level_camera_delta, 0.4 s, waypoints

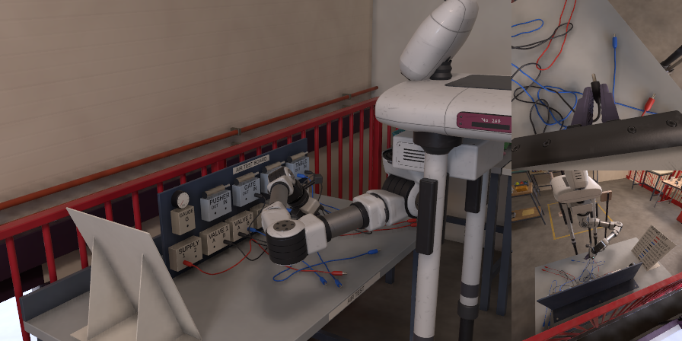R 175 693 1711, 54 76 36, 56 0 -83, 12. Base. Camera 824, -1 29 96, 100 4 0

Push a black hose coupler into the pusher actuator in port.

R437487501501434500488 B500500500
